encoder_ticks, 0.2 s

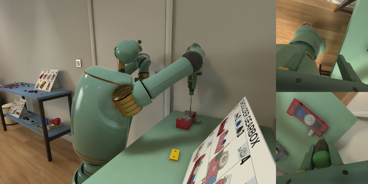R joints 138 9 -99 66 -102 121 14, 583 -37 218, -1 1 -100, -2 100 1, 29. L joints 140 23 -84 135 154 -100 1, 305 61 154, 0 0 -100, 63 -78 0, 75. Torso joints 149. Base. Camera -3 -829 399, 28 93 -22, 96 -30 -2
3619,2149,918,2802,882,3423,2209,29,3641,2310,1097,3583,3805,915,2059,75,149,0,0,2048

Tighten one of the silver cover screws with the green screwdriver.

3603,2157,940,2813,863,3422,2549,20,3641,2311,1097,3581,3806,914,2058,75,149,0,0,2048
